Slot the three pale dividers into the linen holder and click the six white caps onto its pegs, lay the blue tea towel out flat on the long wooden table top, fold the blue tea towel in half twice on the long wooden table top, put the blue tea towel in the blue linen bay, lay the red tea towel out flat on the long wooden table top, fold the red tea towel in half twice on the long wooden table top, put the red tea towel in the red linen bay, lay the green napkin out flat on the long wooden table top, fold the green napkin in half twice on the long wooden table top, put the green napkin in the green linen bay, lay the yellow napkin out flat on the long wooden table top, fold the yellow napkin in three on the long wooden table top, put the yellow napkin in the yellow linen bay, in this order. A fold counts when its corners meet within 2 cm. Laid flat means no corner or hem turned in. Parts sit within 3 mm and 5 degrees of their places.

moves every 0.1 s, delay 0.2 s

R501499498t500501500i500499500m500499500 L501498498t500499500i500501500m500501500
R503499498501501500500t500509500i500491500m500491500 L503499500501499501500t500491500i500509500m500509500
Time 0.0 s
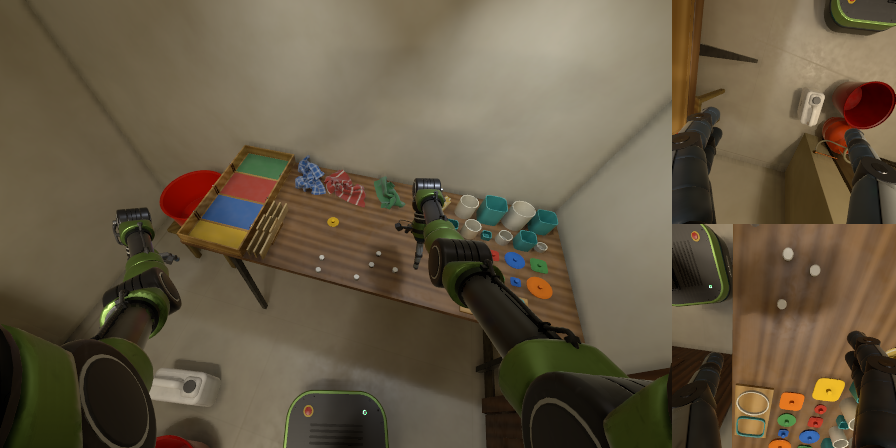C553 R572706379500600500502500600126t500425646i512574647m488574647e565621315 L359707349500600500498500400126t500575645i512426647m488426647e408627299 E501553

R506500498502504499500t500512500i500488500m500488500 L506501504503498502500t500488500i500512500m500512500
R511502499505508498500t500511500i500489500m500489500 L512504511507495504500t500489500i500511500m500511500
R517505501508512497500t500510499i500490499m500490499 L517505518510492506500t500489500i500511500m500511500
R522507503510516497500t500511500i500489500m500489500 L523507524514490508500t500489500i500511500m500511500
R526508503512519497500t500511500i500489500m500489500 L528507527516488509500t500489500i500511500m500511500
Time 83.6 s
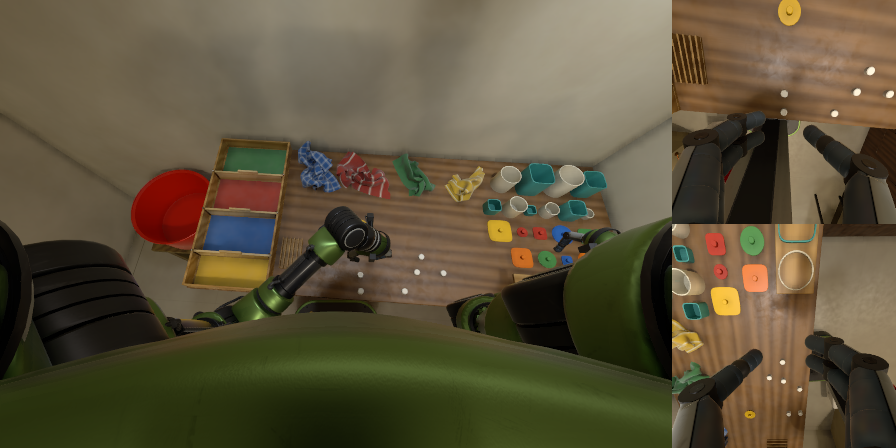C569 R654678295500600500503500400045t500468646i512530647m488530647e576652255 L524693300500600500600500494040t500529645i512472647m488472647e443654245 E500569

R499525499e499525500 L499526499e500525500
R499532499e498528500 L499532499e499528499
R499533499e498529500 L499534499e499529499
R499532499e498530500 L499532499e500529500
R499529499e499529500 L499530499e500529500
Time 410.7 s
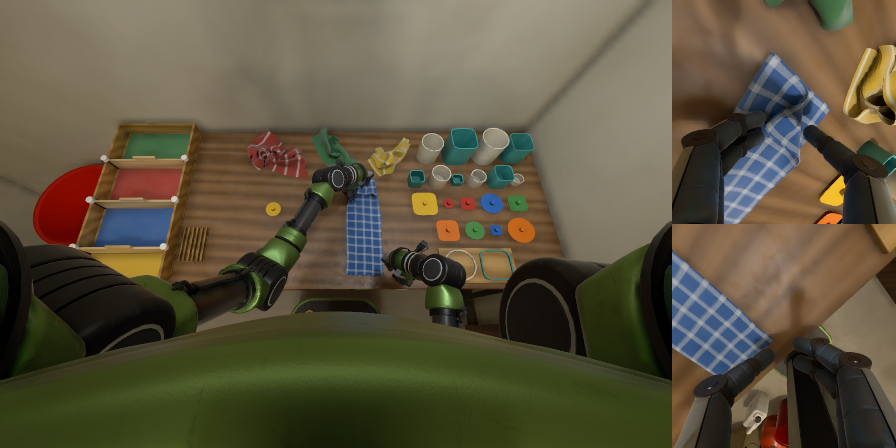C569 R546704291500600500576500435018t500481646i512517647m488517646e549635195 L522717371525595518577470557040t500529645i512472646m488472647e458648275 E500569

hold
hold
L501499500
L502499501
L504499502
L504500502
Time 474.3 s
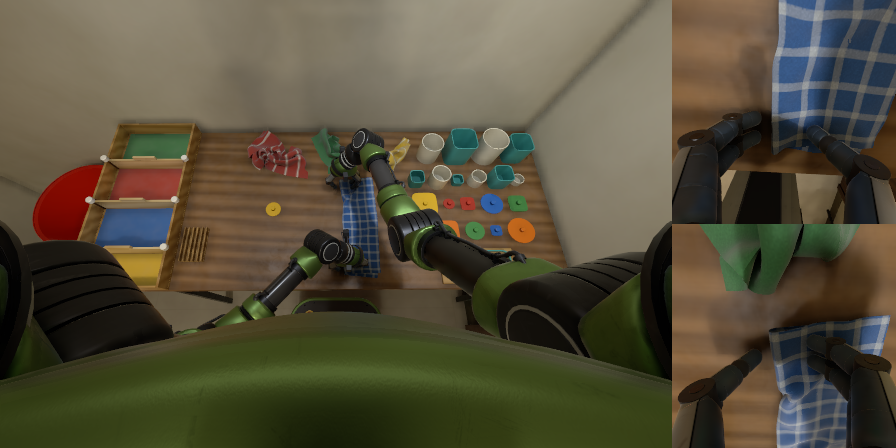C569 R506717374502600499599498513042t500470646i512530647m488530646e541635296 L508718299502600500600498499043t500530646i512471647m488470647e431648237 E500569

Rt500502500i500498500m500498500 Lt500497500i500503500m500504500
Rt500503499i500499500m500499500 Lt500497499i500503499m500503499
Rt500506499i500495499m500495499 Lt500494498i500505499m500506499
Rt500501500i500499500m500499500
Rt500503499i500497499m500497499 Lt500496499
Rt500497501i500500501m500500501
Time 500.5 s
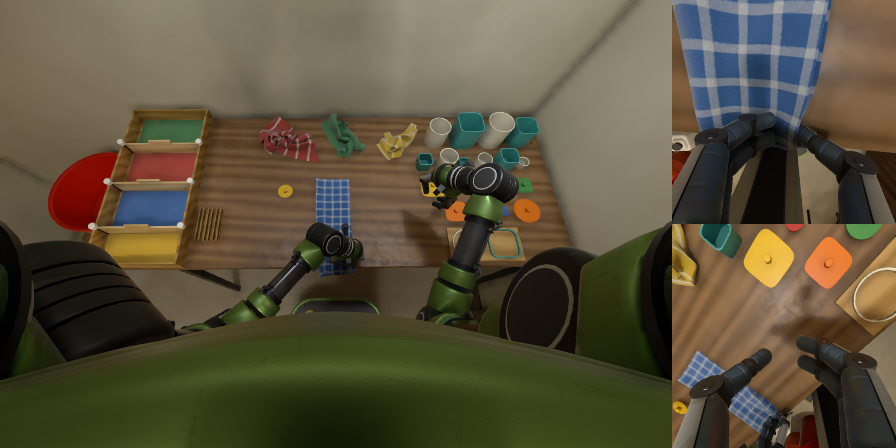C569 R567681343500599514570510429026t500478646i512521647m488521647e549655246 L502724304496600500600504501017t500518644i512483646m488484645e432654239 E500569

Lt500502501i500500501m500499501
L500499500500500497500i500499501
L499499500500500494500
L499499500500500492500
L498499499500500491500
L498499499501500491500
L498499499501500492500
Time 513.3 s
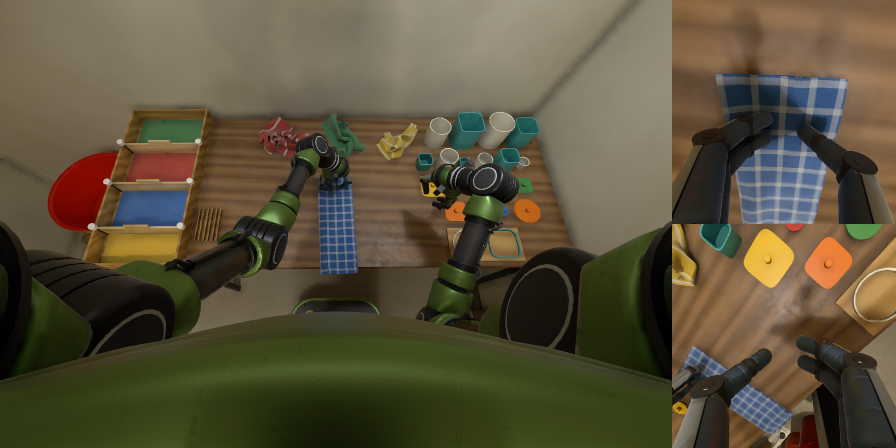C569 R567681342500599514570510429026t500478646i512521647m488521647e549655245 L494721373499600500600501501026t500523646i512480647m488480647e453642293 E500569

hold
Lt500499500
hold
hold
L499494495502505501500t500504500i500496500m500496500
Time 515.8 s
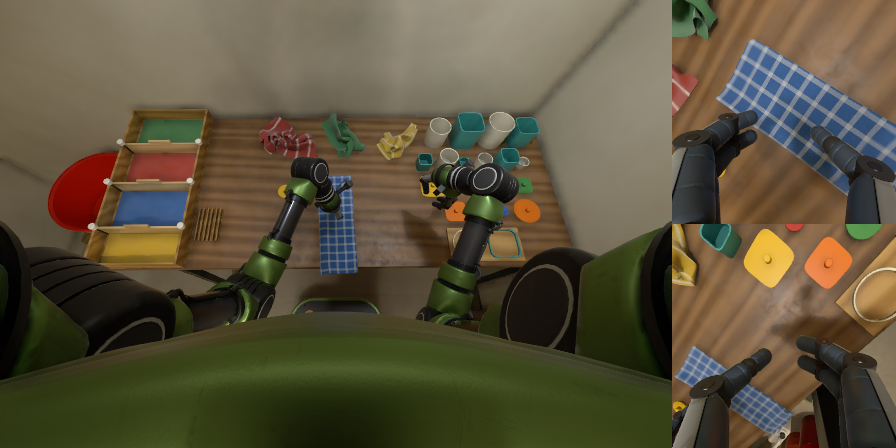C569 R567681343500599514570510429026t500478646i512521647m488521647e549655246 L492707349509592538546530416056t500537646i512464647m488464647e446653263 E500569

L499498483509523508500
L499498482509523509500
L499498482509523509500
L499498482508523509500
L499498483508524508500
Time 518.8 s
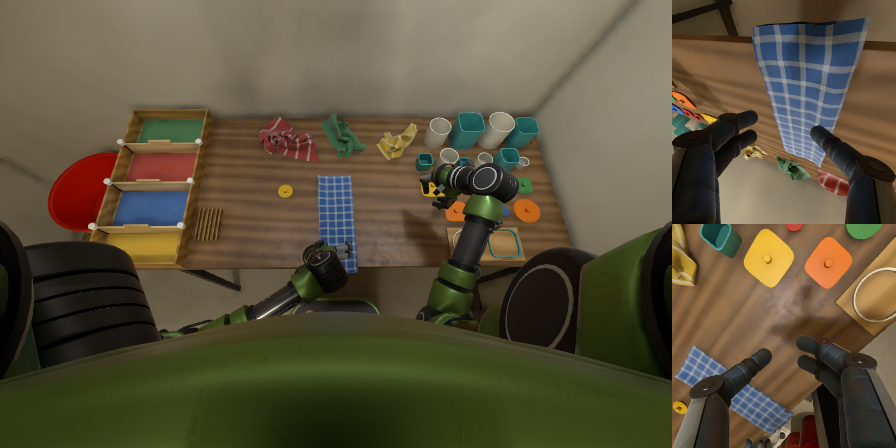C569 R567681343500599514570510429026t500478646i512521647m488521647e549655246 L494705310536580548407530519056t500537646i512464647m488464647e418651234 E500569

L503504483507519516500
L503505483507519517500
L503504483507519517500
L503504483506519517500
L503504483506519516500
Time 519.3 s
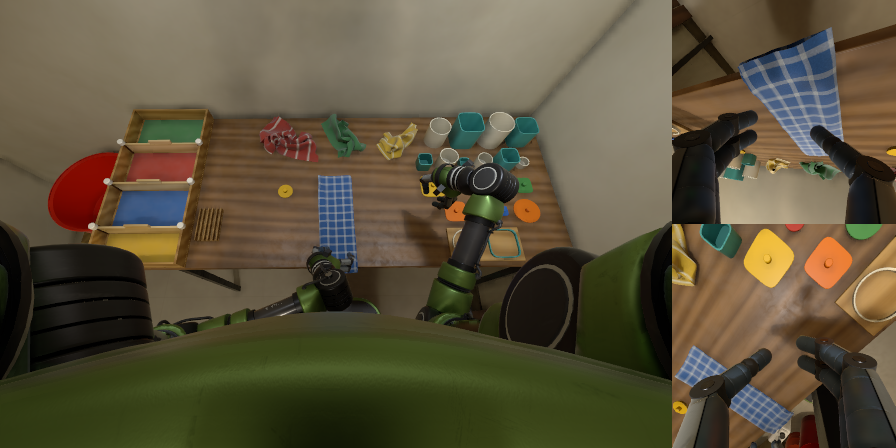C569 R567681343500599514570510429026t500478646i512521647m488521647e549655246 L495707304530583547411507545056t500537646i512464647m488464647e415651238 E500569

L503504484506519516500
L502504484507519517500
L502505485507519517500
L502505486506519517500
L502506488505519517500
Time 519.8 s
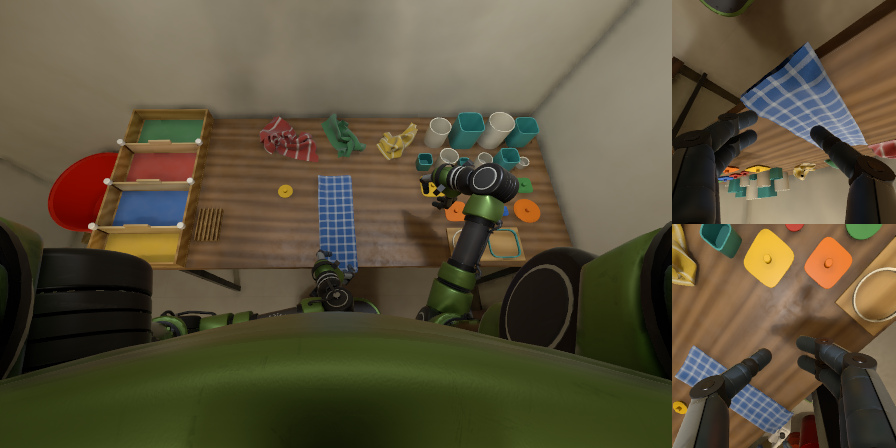C569 R567681343500599514570510429026t500478646i512521647m488521647e549655246 L496709298523585547426484566056t500537646i512464647m488464647e413651242 E500569

L501507491504519517500
L501509493503519518500
L501510495502518519500
L501510496501518519500
L501510497501518519500
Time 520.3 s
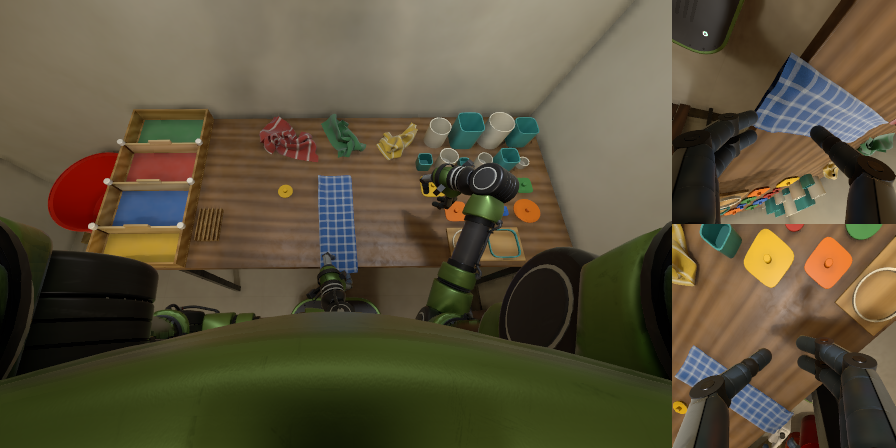C569 R567681343500599514570510429026t500478646i512521647m488521647e549655246 L497712294515587548451465580056t500537646i512464647m488464647e413651246 E500569

L501511497501518519500
L501512497502518518500
L500514499502516516500
L500517501501513513500
L500520503
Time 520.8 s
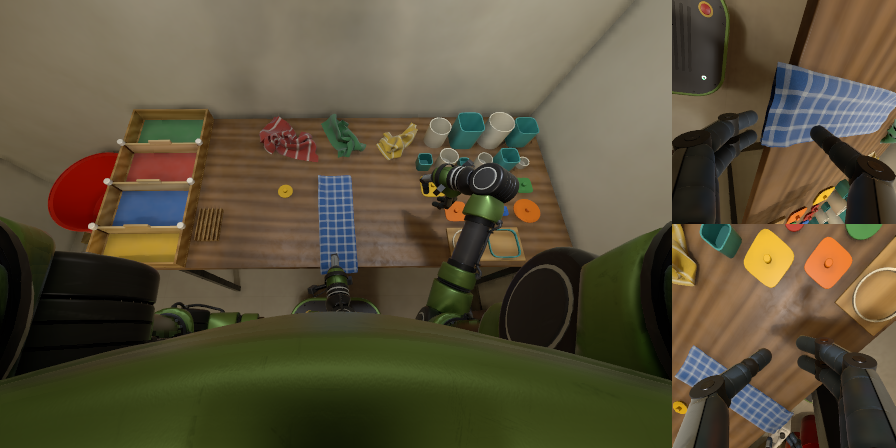C569 R567681343500599514570510429026t500478646i512521647m488521647e549655246 L497716293504588547482455587056t500537646i512464647m488464647e415651247 E500569

L500522504500505505500
L499520504
L499515504
L499509502
hold
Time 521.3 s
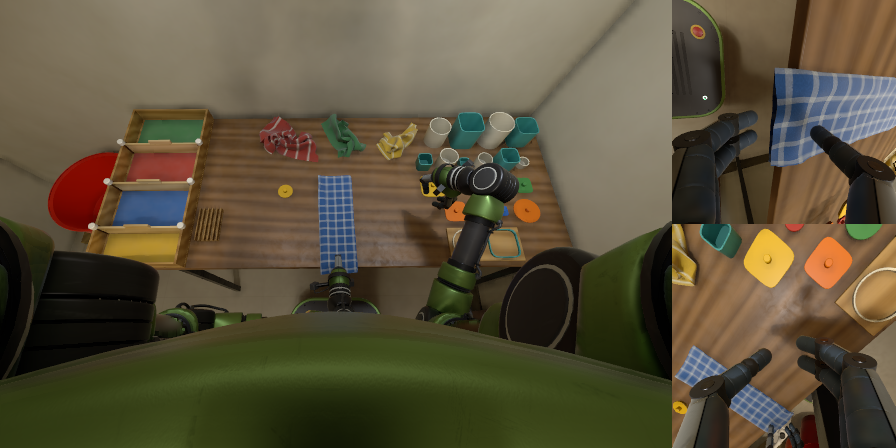C569 R567681343500599514570510429026t500478646i512521647m488521647e549655246 L497724295499588547495453588056t500537646i512464647m488464647e418652247 E500569

hold
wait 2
L500501501
L500502503
L500503506
L500503507
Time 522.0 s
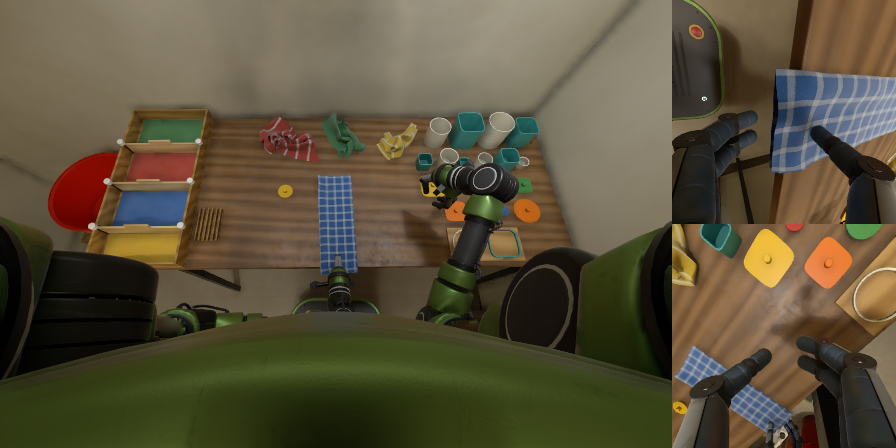C569 R567681343500599514570510429026t500478646i512521647m488521647e549655246 L497726295500588547495453588056t500537646i512464647m488464647e418652246 E500569

L500502509
L500501510
L500500511
L500500512
L500500511
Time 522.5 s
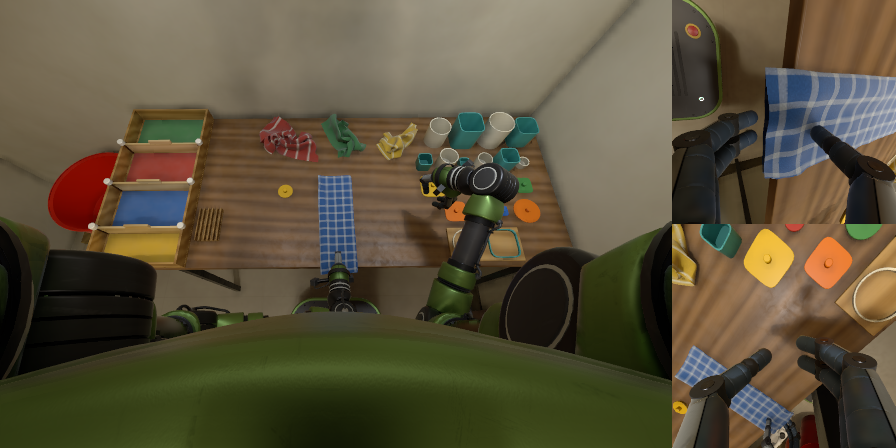C569 R567681343500599514570510429026t500478646i512521647m488521647e549655246 L497727298500588547495453588056t500537646i512464647m488464647e419652245 E500569

L500500509
L500500506
hold
hold
hold
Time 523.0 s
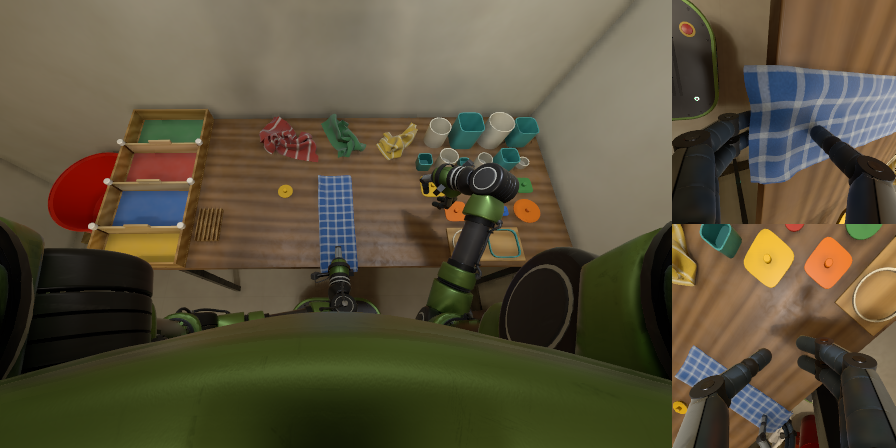C569 R567681343500599514570510429026t500478646i512521647m488521647e549655246 L497727303500588547495453588056t500537646i512464647m488464647e420653244 E500569

hold
L500496499t500491500i500509500m500509500
L500493498t500498500i500502500m500502500
L500490497t500494499i500504499m500505499
L500488497t500494500i500505500m500501500
L500487498t500495500m500501500
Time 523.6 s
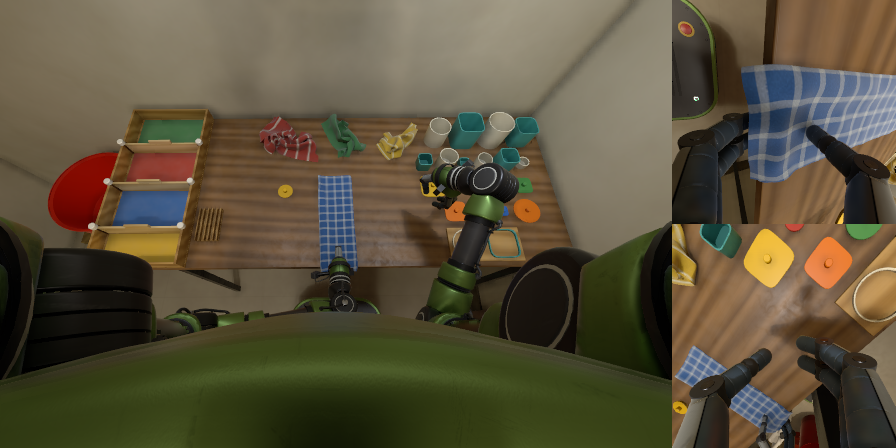C569 R567681343500599514570510429026t500478646i512521647m488521647e549655246 L497726303500588547495453588048t500533646i512468647m488468647e420653244 E500569

L499488498t500496500
L500488500i500501500m500503500
L500490502t500495499i500504499m500506499
L500492504t500494499i500505499m500506499
L500494505t500495499m500505499
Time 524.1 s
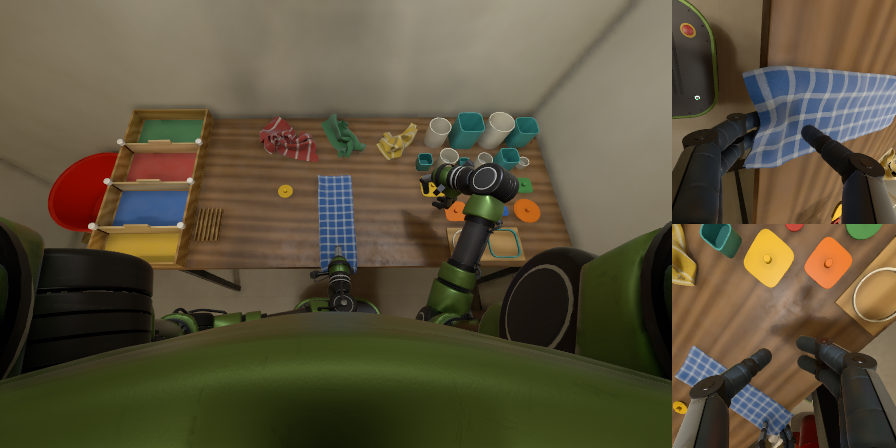C569 R567681343500599514570510429026t500478646i512521647m488521647e549655246 L497721303500588547495453588039t500527645i512472647m488470647e418652244 E500569

L500497504t500502500i500501500m500502500
L500498502t500504501
Lm500500501
hold
hold
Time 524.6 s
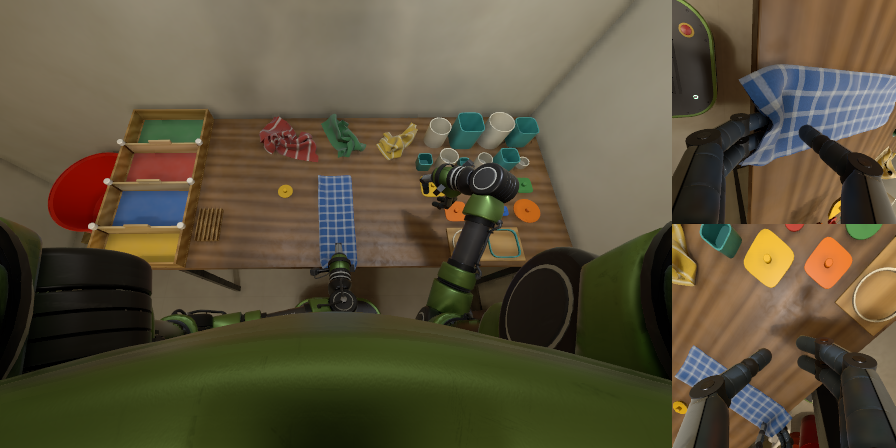C569 R567681343500599514570510429026t500478646i512521647m488521647e549655246 L497720304500588547495453588033t500525645i512476646m488475646e418652243 E500569

L499500500498500500500
L499500500496500500500
L499500501492500499500
L499500501489500499500
L499501501486500500500
L499501501485500500500
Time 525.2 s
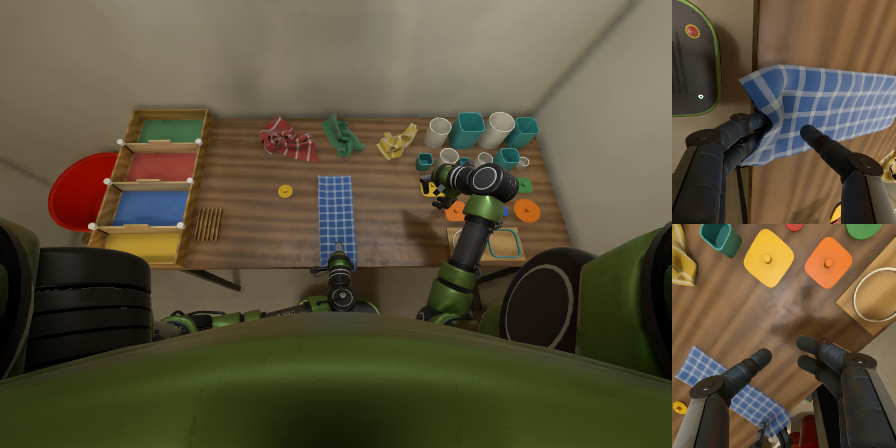C569 R567681343500599514570510429026t500478646i512521647m488521647e549655246 L497720304500591542495458590034t500526646i512476646m488475647e418652243 E500569

L499501501487500500500
L499501500490500500500
L500500500494500500500
hold
hold
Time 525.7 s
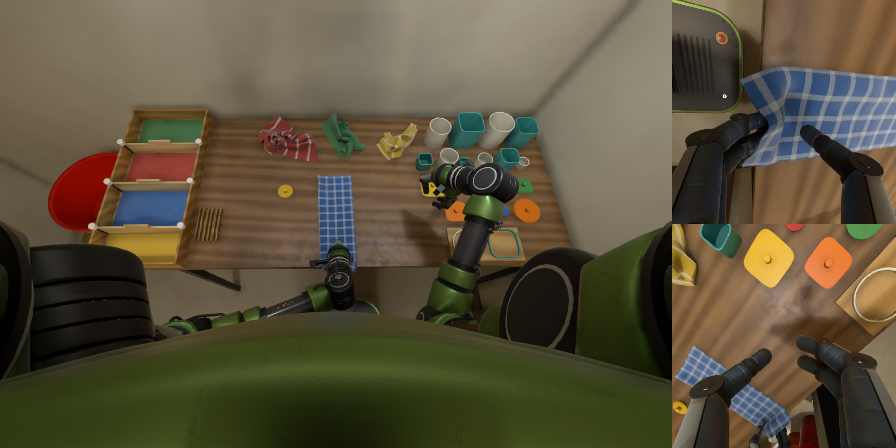C569 R567681343500599514570510429026t500478646i512521647m488521647e549655246 L497721305500596526495474596034t500526646i512476646m488475647e420652240 E500569

hold
hold
L499500498t500495500i500504500m500505500
L499500497
L499501496t500495500i500504500m500506500
L500501495t500495500i500504500m500506500
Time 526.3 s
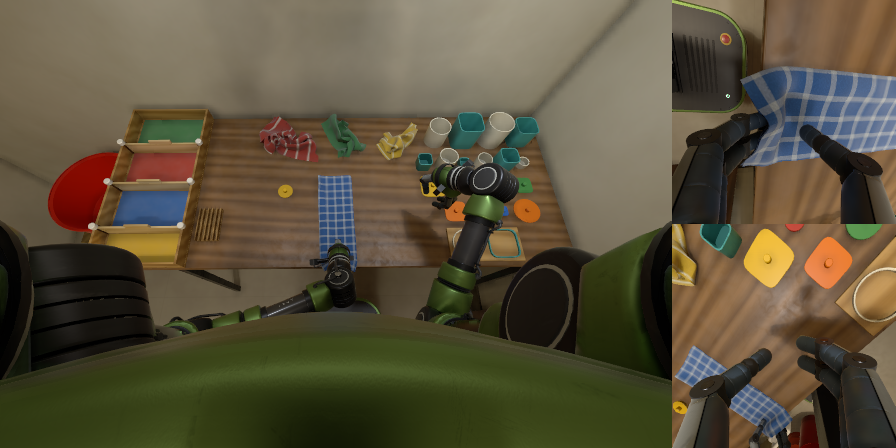C569 R567681343500599514570510429026t500478646i512521647m488521647e549655246 L497721304500597525495475597030t500524646i512477646m488477647e421652240 E500569

L500501495t500495500i500504500m500506500
L500500495t500495500i500504500m500506500
L500500495t500495500i500504500m500506500
L500500494t500495500i500504500m500506500
L500501494t500495500i500504501m500506500
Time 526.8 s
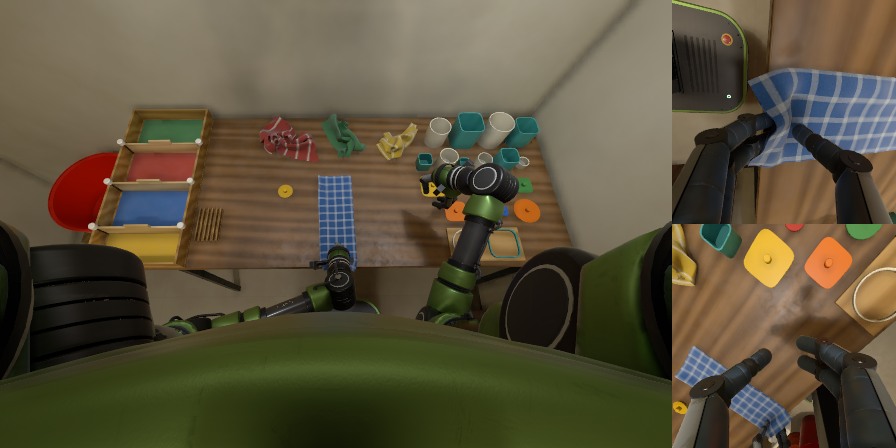C569 R567681343500599514570510429026t500478646i512521647m488521647e549655246 L497721303500597525495475597015t500516646i512483646m488485647e420652240 E500569

L500501494t500495500i500504501m500506500
L500501495t500495500i500505500m500506500
L500501495t500495500i500506500m500506500
L500501495t500494500i500506500m500506500
L500501495t500494499i500506499m500506499
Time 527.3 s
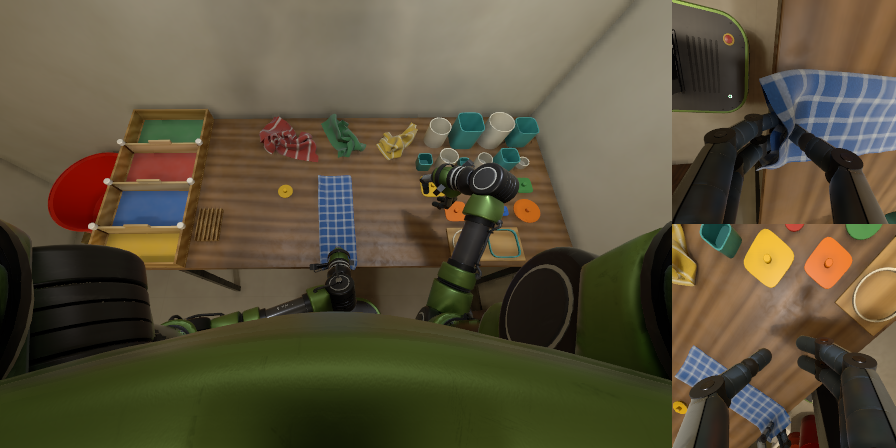C569 R567681343500599514570510429026t500478646i512521647m488521647e549655246 L497722301500597525495475597002t500510646i512488647m488493647e419652241 E500569

Lt500495499i500507499
Lt500498499i500508499m500505498
hold
Lt500495498i500503499m500506498
Lt500491496i500504497m500508496
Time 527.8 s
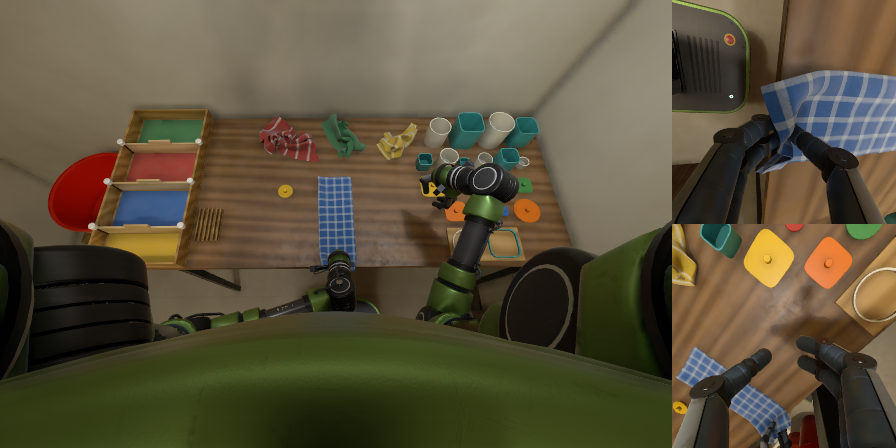C569 R567681343500599514570510429026t500478646i512521647m488521647e549655246 L497722300500597525495475597000t500509647i512494648m488495648e419652241 E500569

Lt500490496i500505497
Lt500490496m500508496
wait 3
L499495502
L499490506499500500500
L499481511
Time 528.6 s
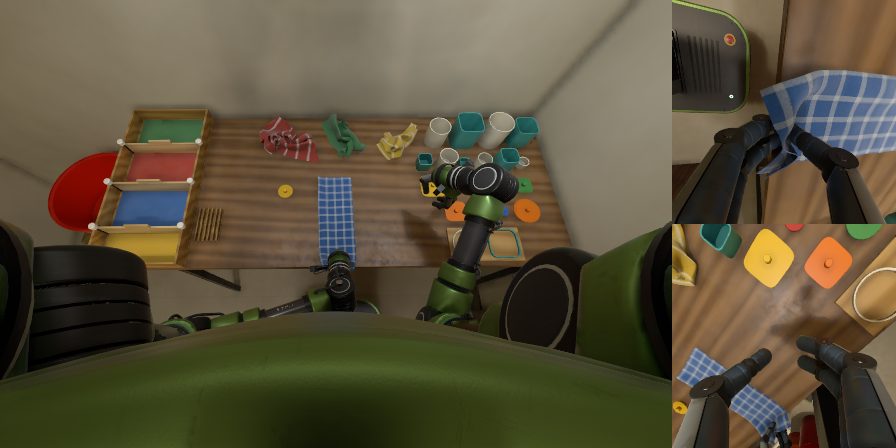C569 R567681343500599514570510429026t500478646i512521647m488521647e549655246 L497722300500597525495475597000t500508647i512495647m488495648e419652241 E500569

L499474516498500500500
L499468522497500500500
L498465527497500500500
L498466532496500500500
L497469535496500500500
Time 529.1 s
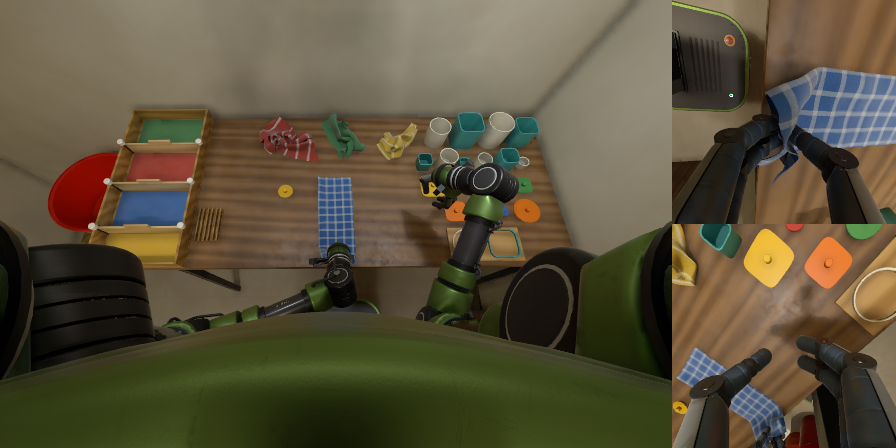C569 R567681343500599514570510429026t500478646i512521647m488521647e549655246 L497715305500597522495478597000t500508646i512495647m488495648e420652239 E500569

L497473538495500500500
L497475540495500500500
L498476542495500500500
L499477543494500500500
L499480543494500500500
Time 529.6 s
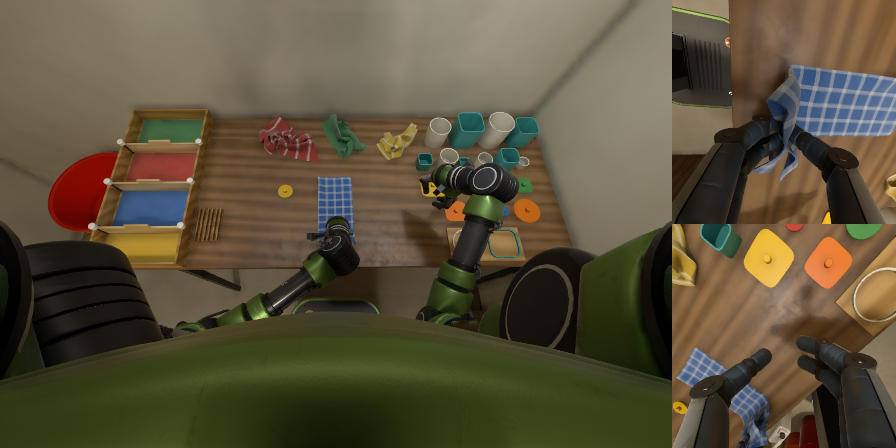C569 R567681343500599514570510429026t500478646i512521647m488521647e549655246 L496704318500599516495484599000t500508646i512495647m488495648e428654240 E500569

L498484543494500500500
L497490545493500500500
L496495546493500500500
L496499547493500500500
L496501546493500500500
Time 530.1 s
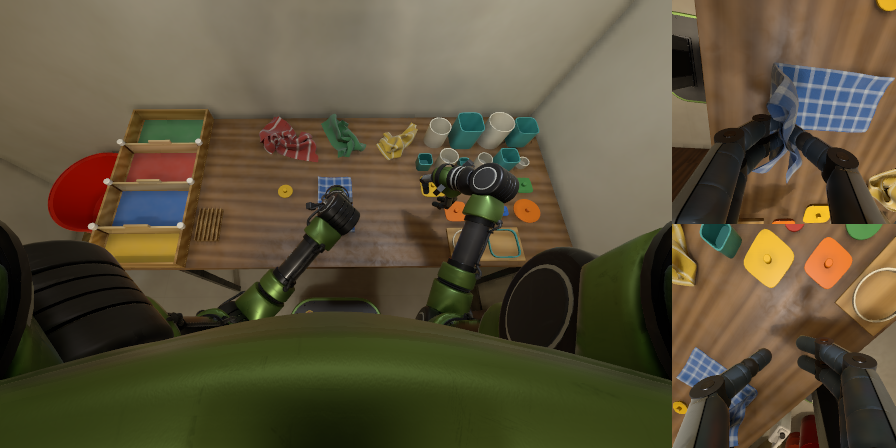C569 R567681343500599514570510429026t500478646i512521647m488521647e549655246 L495697335500600507495493600000t500508646i512495647m488495648e440655249 E500569

L496503546493500500500
L496505547493500500500
L497511546493500500500
L498516544493500500500
L498519541494500500500
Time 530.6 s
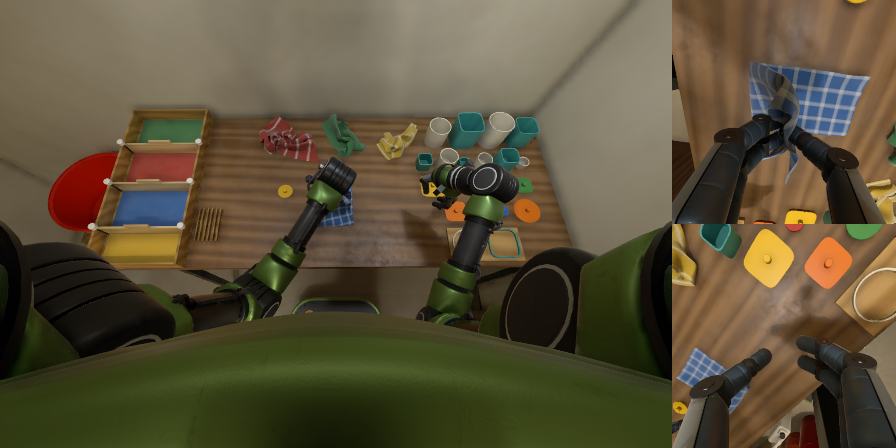C569 R567681343500599514570510429026t500478646i512521647m488521647e549655246 L494698352500600497495503600000t500508646i512495647m488495648e449653264 E500569

L498519537495500500500
L498515530496500500500
L498511522
L499506513
hold
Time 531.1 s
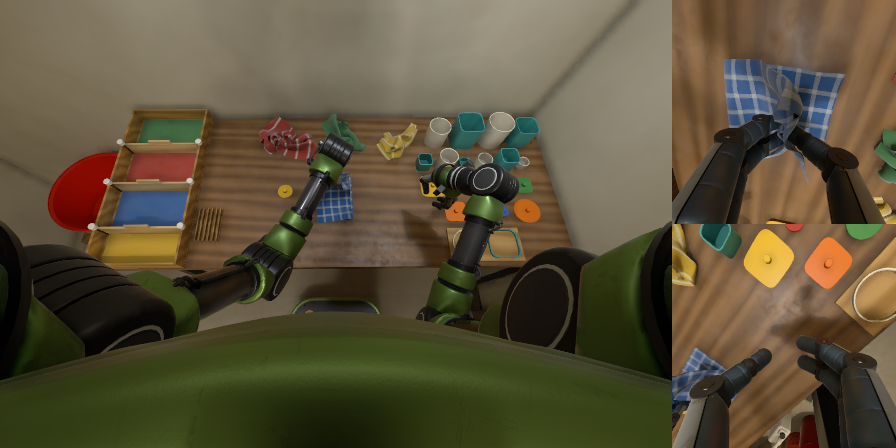C569 R567681342500599514570510429026t500478646i512521647m488521647e549655245 L493705368500599488495512599000t500508646i512495647m488495648e456648280 E500569

L499501501500500500500
L499499500
hold
hold
hold
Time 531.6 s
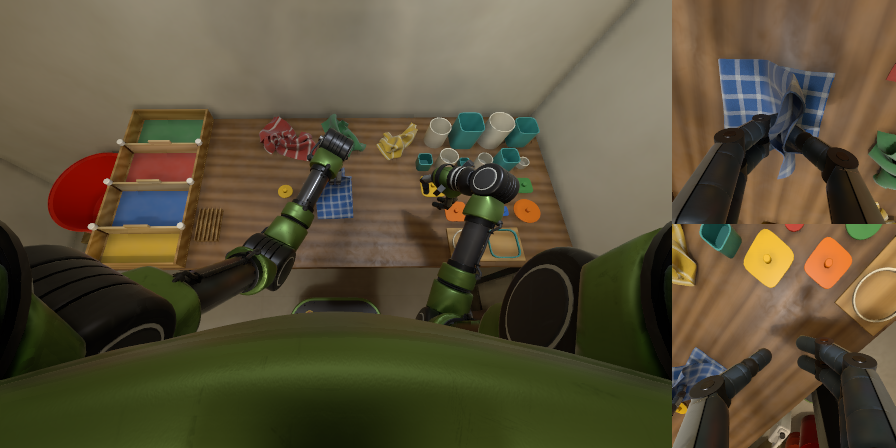C569 R567681342500599514570510429026t500478646i512521647m488521647e549655245 L493706371500599487495513599000t500508646i512495647m488495648e457646284 E500569

hold
hold
hold
hold
hold
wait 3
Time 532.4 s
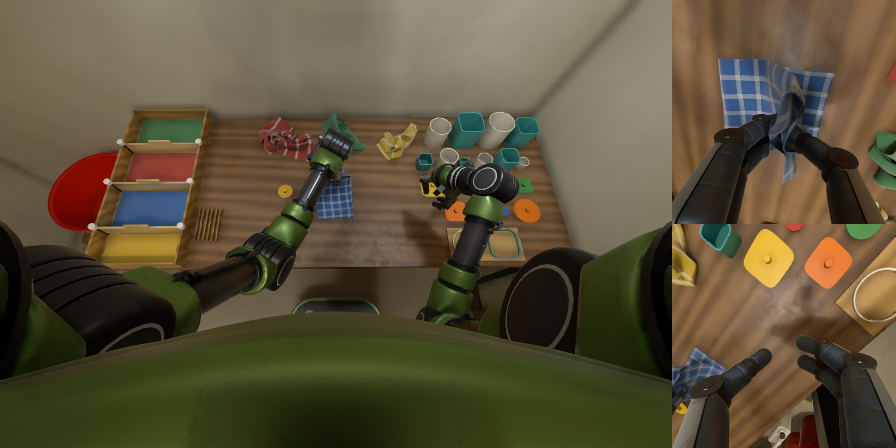C569 R567681342500599514570510429026t500478646i512521647m488521647e549655245 L493706372500599487495513599000t500508646i512495647m488495648e457646284 E500569

L499502500
L499506502
L498511505
L498515508
L498518509
L498520509
L499520508
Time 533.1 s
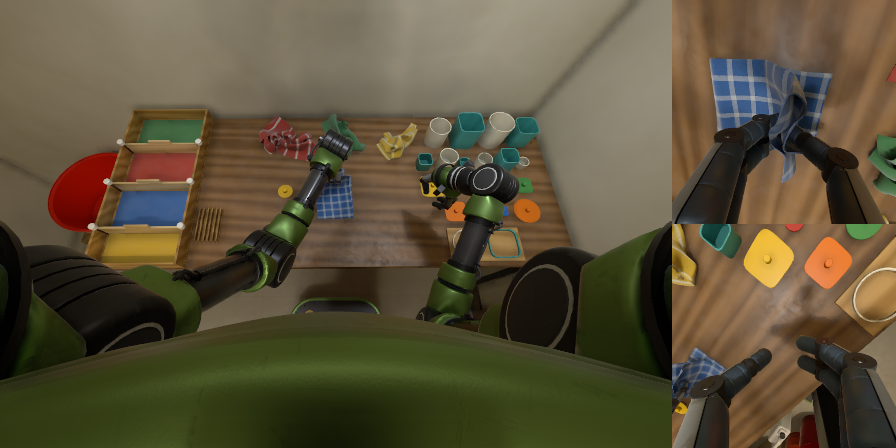C569 R567681342500599514570510429026t500478646i512521647m488521647e549655245 L493710373500599486495514599000t500508646i512495647m488495648e457645285 E500569

L499519506
L500517504
L500515503
L500512502
L500509501
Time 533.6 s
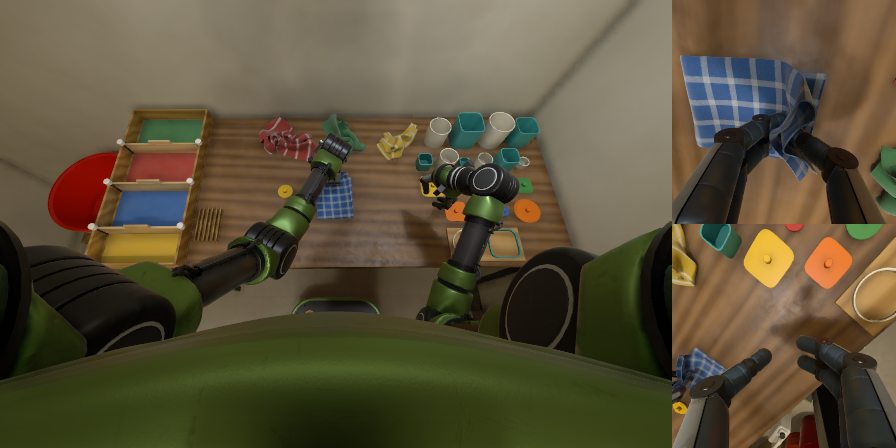C569 R567681342500599514570510429026t500478646i512521647m488521647e549655245 L493718376500599486495514599000t500508646i512495647m488495648e458643289 E500569

L500506500500500499500
hold
hold
hold
hold
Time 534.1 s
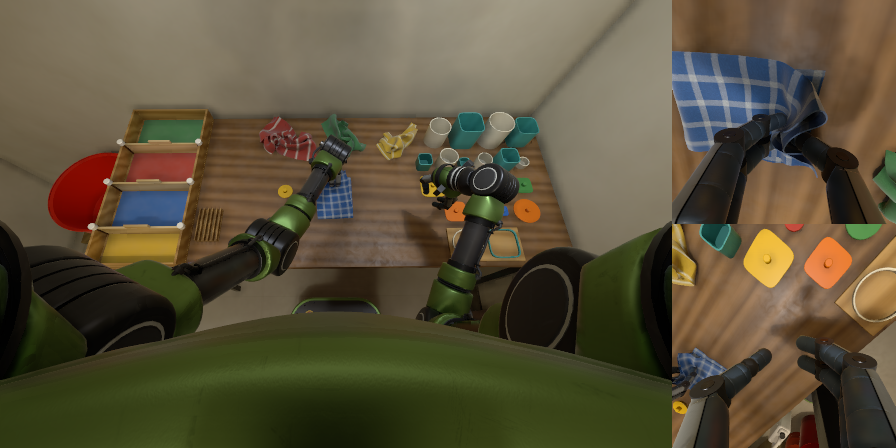C569 R567681342500599514570510429026t500478646i512521647m488521647e549655245 L493721377500599486495514599000t500508646i512494647m488495648e459642291 E500569

L499499499
hold
hold
L499499499
L498499499
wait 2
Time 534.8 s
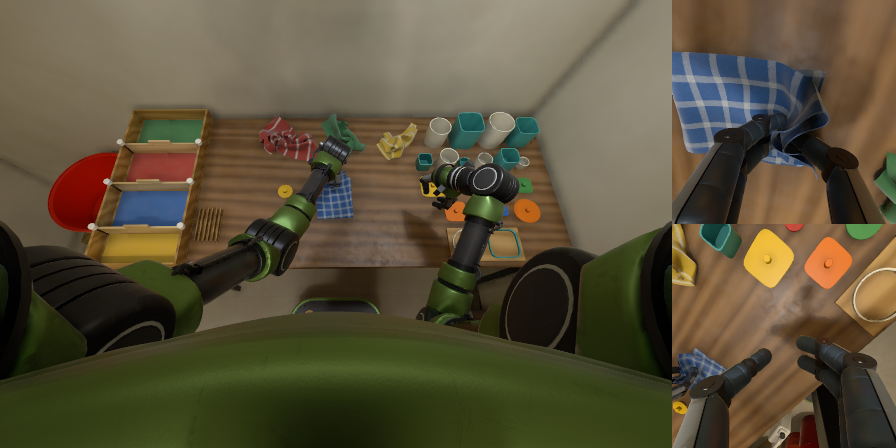C569 R567681342500599514570510429026t500478646i512521647m488521647e549655245 L493721377500599486495514599000t500508646i512494647m488495648e459642291 E500569

L499499499
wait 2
L500493497
L500485493501500500500
L500475488502500500500
L500467483503500500500
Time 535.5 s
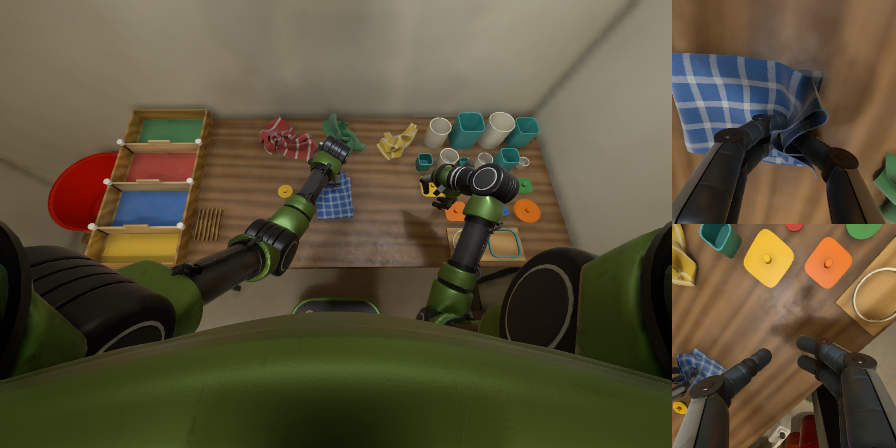C569 R567681342500599514570510429026t500478646i512521647m488521647e549655245 L493720377500599486495514599000t500508646i512494647m488495648e459642290 E500569

L501462478504500500500
L501461474504500500500
L500463470504500500500
L500464468504500500500
L501467466504500500500
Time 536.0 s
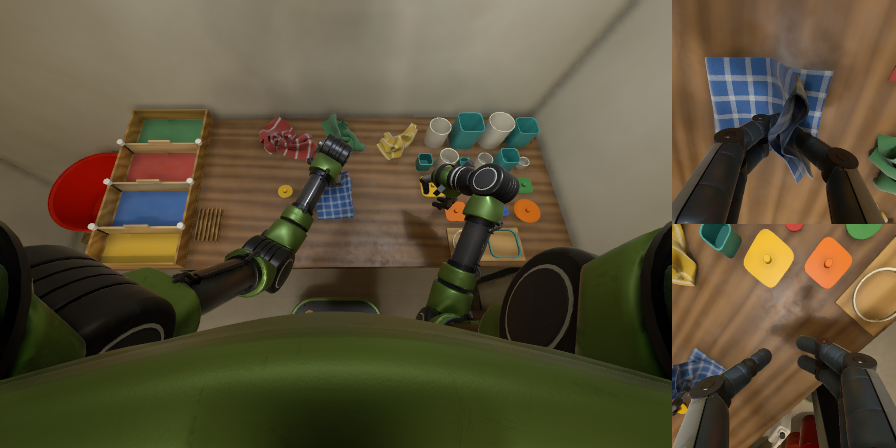C569 R567681342500599514570510429026t500478646i512521647m488521647e549655245 L493709371500600491495509599000t500508646i512495647m488495648e456647281 E500569

L501468465504500500500
L502473463504500500500
L502478460505500500500
L502483457506500501500
L502486454506500501500
